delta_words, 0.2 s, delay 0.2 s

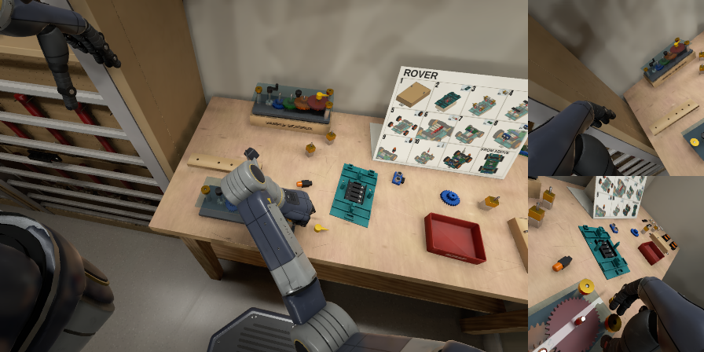R 72 601 292, 0 100 0, 98 0 18, 36, tips 15 21 125, 23 73 125, 6 72 126, -10 40 66, -22 39 60. L -286 251 371, 0 100 0, -21 0 -98, 96, tips 15 12 123, 21 -106 124, 4 -106 125, -13 -107 122, -28 -104 102. Base. Head 12 55. Camera 685, 0 82 57, 100 0 0

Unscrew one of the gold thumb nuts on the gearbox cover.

R down 1 cw 3 open 1t500500499i500500500m500500499r500500500l500500500 L right 0 E500500
